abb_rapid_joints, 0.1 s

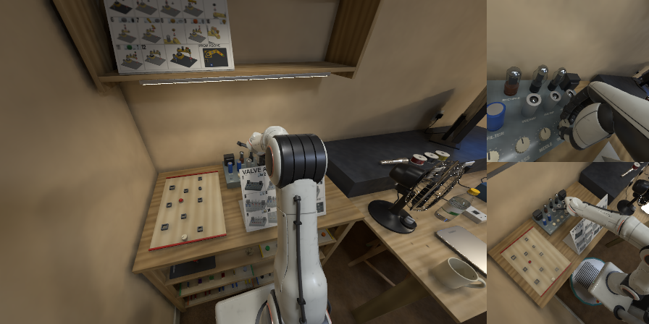R joints 10 26 96 -53 40 63, 724 -188 917, 5 1 -100, 62 -78 2, 14, tips 21 49 176, 34 84 178, 9 84 178, -15 61 80, -31 59 72. Torso joints 465. Base. Camera 26 132 1545, 77 -21 -61, -27 -96 0
MoveAbsJ [10.1,25.8,95.7,-53.4,39.9,63.0], vmax, fine, tool0;
g_MoveTo 13.8;
Set_thumb [21.2,49.1,176.3];
Set_index [33.9,84.1,178.3];
Set_middle [8.7,84.2,177.6];
Set_ring [-14.5,60.9,79.8];
Set_little [-31.3,59.3,72.2];
Set_torso [464.6];
Set_base [0.0,0.0,0.0];

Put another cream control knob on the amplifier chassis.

MoveAbsJ [9.9,26.3,96.1,-55.2,39.1,65.5], vmax, fine, tool0;
g_MoveTo 0.0;
Set_thumb [25.7,79.8,165.0];
Set_index [30.3,67.5,172.1];
Set_middle [7.7,70.5,171.5];
Set_ring [-14.8,61.3,79.6];
Set_little [-30.7,59.3,72.0];
Set_base [-0.1,0.0,0.0];
